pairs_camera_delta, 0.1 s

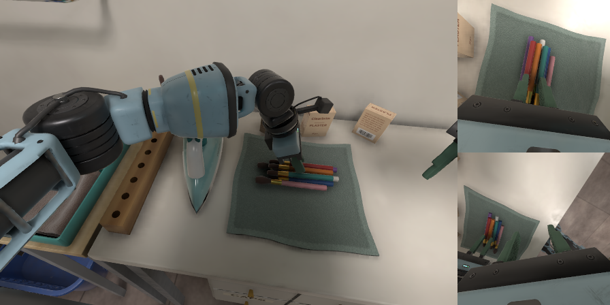R 327 50 317, 0 66 75, 49 65 -57, 56. L 168 25 529, 46 64 62, -15 74 -65, 21. Base. Head 9 49. Camera 1282, 0 -66 -75

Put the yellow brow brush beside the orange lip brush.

R: position x=+0 y=+0 z=+0 | L: position x=+0 y=-12 z=-14 grip=+2 | head pan=+0.2 tilt=+0.0
